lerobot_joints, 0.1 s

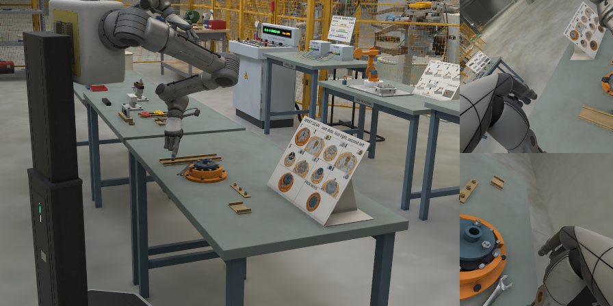R joints 66 21 -100 108 94 -93 -128, 352 -75 83, -9 -4 -99, -64 -76 9, 68, tips 9 -6 134, 16 109 135, 7 47 80, -11 43 71. L joints 49 64 -26 129 82 -79 17, 568 212 466, 0 0 -100, -64 77 0, 104, tips 9 10 133, 25 -112 135, 6 -113 135, -11 -113 131. Torso joints 939. Base. Camera -840 -1970 743, 59 76 -28, 79 -61 2
{"right_j1.pos": 65.5, "right_j2.pos": 21.1, "right_j3.pos": -100.1, "right_j4.pos": 107.7, "right_j5.pos": 93.9, "right_j6.pos": -93.3, "right_j7.pos": -128.2, "right_grip.pos": 66, "right_thumb_x.pos": 9.3, "right_thumb_y.pos": -6.1, "right_thumb_z.pos": 133.7, "right_index_x.pos": 16.0, "right_index_y.pos": 109.0, "right_index_z.pos": 135.1, "right_middle_x.pos": 7.0, "right_middle_y.pos": 47.4, "right_middle_z.pos": 80.1, "right_ring_x.pos": -10.9, "right_ring_y.pos": 43.4, "right_ring_z.pos": 71.5, "left_j1.pos": 48.8, "left_j2.pos": 64.2, "left_j3.pos": -25.9, "left_j4.pos": 128.5, "left_j5.pos": 82.1, "left_j6.pos": -79.1, "left_j7.pos": 16.9, "left_grip.pos": 100, "left_thumb_x.pos": 8.8, "left_thumb_y.pos": 9.9, "left_thumb_z.pos": 133.1, "left_index_x.pos": 24.9, "left_index_y.pos": -112.5, "left_index_z.pos": 134.8, "left_middle_x.pos": 6.5, "left_middle_y.pos": -112.6, "left_middle_z.pos": 135.3, "left_ring_x.pos": -11.4, "left_ring_y.pos": -113.3, "left_ring_z.pos": 131.3, "t1.pos": 938.7, "forward.pos": 0.0, "left.pos": 0.0, "turn_left.pos": 0.0}

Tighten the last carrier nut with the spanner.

{"right_j1.pos": 65.8, "right_j2.pos": 22.8, "right_j3.pos": -98.0, "right_j4.pos": 108.8, "right_j5.pos": 95.8, "right_j6.pos": -92.5, "right_j7.pos": -125.3, "right_grip.pos": 53, "right_thumb_x.pos": 10.3, "right_thumb_y.pos": 3.8, "right_thumb_z.pos": 133.7, "right_index_x.pos": 16.0, "right_index_y.pos": 99.1, "right_index_z.pos": 135.1, "right_middle_x.pos": 7.0, "right_middle_y.pos": 47.5, "right_middle_z.pos": 80.0, "right_ring_x.pos": -10.8, "right_ring_y.pos": 43.5, "right_ring_z.pos": 71.0, "left_j1.pos": 48.8, "left_j2.pos": 64.2, "left_j3.pos": -25.9, "left_j4.pos": 128.5, "left_j5.pos": 82.1, "left_j6.pos": -79.1, "left_j7.pos": 16.9, "left_grip.pos": 100, "left_thumb_x.pos": 8.8, "left_thumb_y.pos": 9.9, "left_thumb_z.pos": 133.1, "left_index_x.pos": 24.9, "left_index_y.pos": -112.5, "left_index_z.pos": 134.8, "left_middle_x.pos": 6.5, "left_middle_y.pos": -112.6, "left_middle_z.pos": 135.3, "left_ring_x.pos": -11.4, "left_ring_y.pos": -113.3, "left_ring_z.pos": 131.3, "t1.pos": 938.7, "forward.pos": 0.0, "left.pos": -0.1, "turn_left.pos": 0.0}
